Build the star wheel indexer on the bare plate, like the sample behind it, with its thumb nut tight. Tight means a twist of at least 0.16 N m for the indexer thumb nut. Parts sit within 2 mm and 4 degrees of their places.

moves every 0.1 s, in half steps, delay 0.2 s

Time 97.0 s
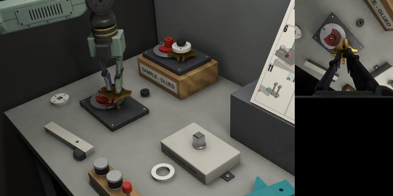C533 R462641488500600500599500485014e376587461

R500504500
R503506500
R502506499
R500506500
R498506501
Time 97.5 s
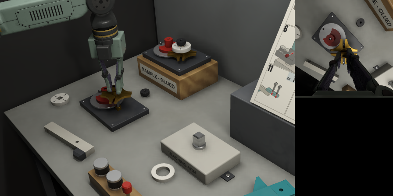C533 R462642488500600500599500485014e376587461

R500506500
R500506500
R500508500
hold
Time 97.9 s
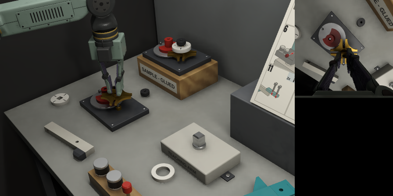C533 R462643488500600500599500485014e376588461

hold
R500500500
R500504500
R500508500
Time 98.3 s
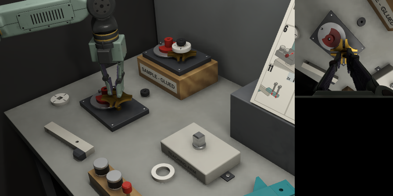C533 R462644488500600500599500485014e376588461

R500508500
R500506500
R500506500
R500506500
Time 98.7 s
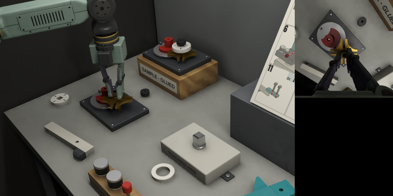C533 R462646488500600500599500485014e376589461

R500508500
R500506500
R500506500
R500506500
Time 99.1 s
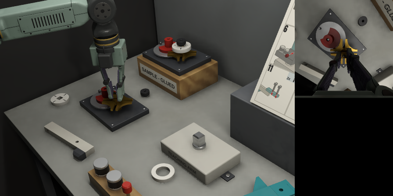C533 R462648488500600500599500485014e376590461

R500506500
R500506500
R500506500
R500508500
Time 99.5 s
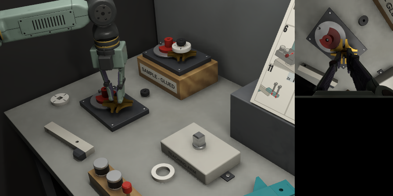C533 R462649488500600500599500485014e376591461

R500508500
R500506500
R500506500
hold
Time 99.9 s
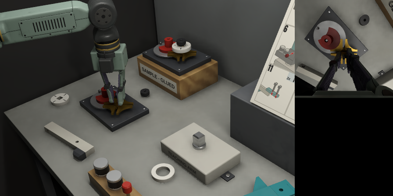C533 R462651488500600500599500485014e376591462

hold
hold
R500500500
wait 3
R500502500500500500515
R500502500500500500513
R500500500
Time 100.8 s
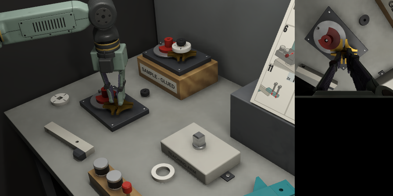C533 R462651488500600500599500485015e376591462

hold
hold
hold
R500488500
R498476501500500500540
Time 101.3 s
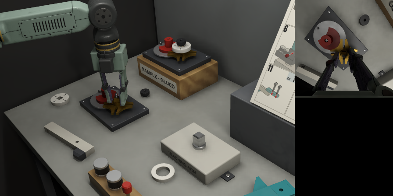C533 R462651488500600500599500485028e376591462

R493458504500502500540
R482448507500504500540
R467454517500510500540
R452470530500518500538
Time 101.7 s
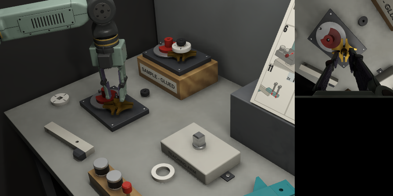C533 R462646488500600500599500484031e375589461

R442488534500520500500
R436498533500522500500
R435504532500522500500
R438506532500522500500
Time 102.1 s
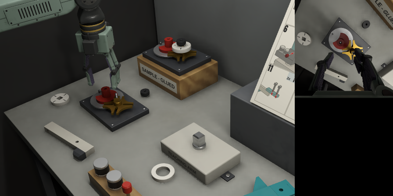C533 R453639493500600500597500474064e369587458

R438508529500522500500
R438510526500522503500
R435514529500522503500
R437516530500522500500
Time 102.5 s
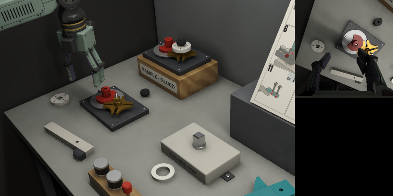C533 R439640499501600500591499459076e361590454

R441522532500518500500
R442528531500516500500
R445540528500514500500
R454548523501512502500
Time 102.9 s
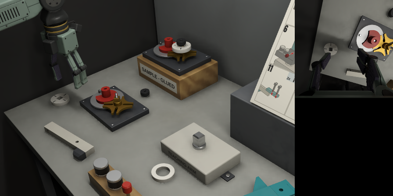C533 R426644506500600500584500445076e355593451

R466544516501508502500
R481532508501506502500
R490518503
hold
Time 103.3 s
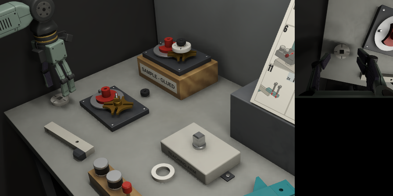C533 R417653511500600500578500438076e351597449

hold
hold
hold
hold
hold
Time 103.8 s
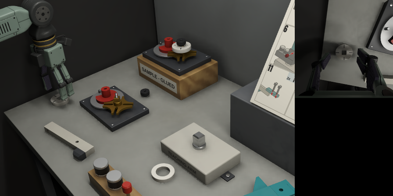C533 R415655511499600500578500437076e351598448

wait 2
R500504500500500500492
R500510500
R500516500
R499520498
R499522498
R500520500e496522498
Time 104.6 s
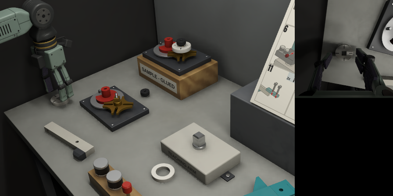C533 R415657511499600500578500437068e351599449

R501516502e498518501
R500514500e501508502
R500508500
hold
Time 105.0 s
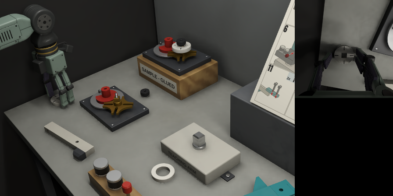C533 R415661511500600500578500437068e350603449

hold
hold
hold
hold
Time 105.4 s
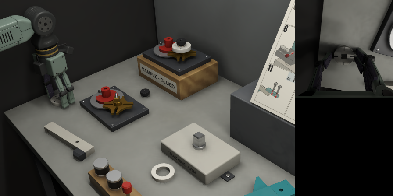C533 R415662511499600500578500437068e350603449

hold
R500502500
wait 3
R500500500500500500480
hold
hold
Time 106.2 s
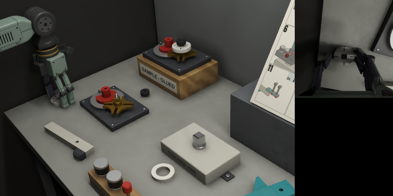C533 R415662511499600500578500437068e350603449

hold
hold
hold
hold
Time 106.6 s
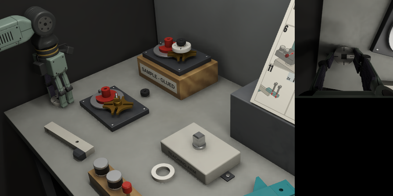C533 R415662511500600500578500437054e350603449

R498502501500500500490
hold
hold
hold
